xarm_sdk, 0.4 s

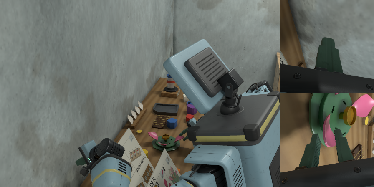R 467 -450 68, 71 24 -66, 63 20 75, 26. L 531 333 341, 82 -8 -57, 57 -4 82, 0. Base. Camera -265 1098 1096, 51 -76 -40, -84 -54 -2
right.set_servo_cartesian([467.5, -450.3, 67.6, 131.6, -0.8, 108.3])
right.set_gripper_position(201)
left.set_servo_cartesian([531.3, 332.8, 340.6, 124.5, 0.4, 85.1])
left.set_gripper_position(0)
base.move(0.0, 0.0, 0.0)

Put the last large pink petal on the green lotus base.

right.set_servo_cartesian([452.8, -448.9, 120.1, 132.4, -9.8, 101.2])
left.set_servo_cartesian([531.0, 332.8, 340.7, 124.5, 0.4, 85.1])
base.move(0.0, -0.1, 0.0)
